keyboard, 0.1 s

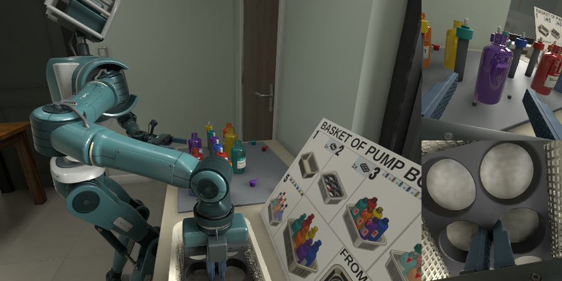R -5 397 345, 0 100 0, 100 0 9, 6. L -150 354 942, 91 0 -42, -42 0 -91, 84. Base. Camera 1241, -1 34 94, 100 4 0

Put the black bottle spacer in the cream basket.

R> f1 x6
